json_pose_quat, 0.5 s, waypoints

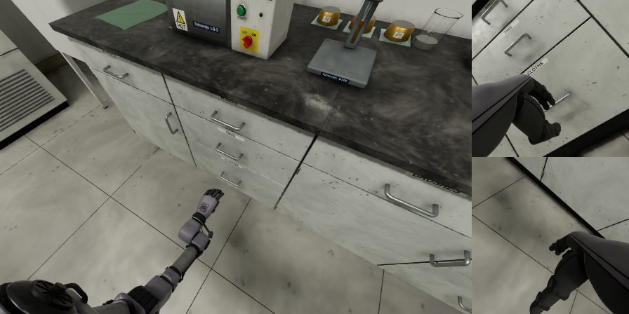R 129 -271 338, -43 0 -90, 90 -1 -43, 96, tips 15 -12 123, 26 105 124, 5 106 125, -16 106 122, -40 102 103. L 464 262 255, 71 -1 -71, -71 0 -71, 35, tips 14 -22 123, 23 -72 126, 5 -71 126, -13 -69 122, -33 -70 110. Base. Head 29 57. Camera 221 33 1150, 47 26 -84, 48 -88 0
{"right": {"position": [0.129, -0.271, 0.338], "rotation": [0.155, -0.692, -0.688, 0.155], "gripper": 0.096, "thumb": [0.015, -0.012, 0.123], "index": [0.026, 0.105, 0.124], "middle": [0.005, 0.106, 0.125], "ring": [-0.016, 0.106, 0.122], "little": [-0.040, 0.102, 0.103]}, "left": {"position": [0.464, 0.262, 0.255], "rotation": [0.265, -0.653, 0.654, -0.275], "gripper": 0.035, "thumb": [0.014, -0.022, 0.123], "index": [0.023, -0.072, 0.126], "middle": [0.005, -0.071, 0.126], "ring": [-0.013, -0.069, 0.122], "little": [-0.033, -0.070, 0.110]}, "base": [0.000, 0.000, 0.000], "head": [0.501, 1.002]}

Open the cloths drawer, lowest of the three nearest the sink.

{"left": {"position": [0.509, 0.260, 0.271], "gripper": 0.032, "thumb": [0.015, -0.023, 0.124], "index": [0.023, -0.070, 0.125], "ring": [-0.013, -0.071, 0.122], "little": [-0.033, -0.072, 0.110]}}
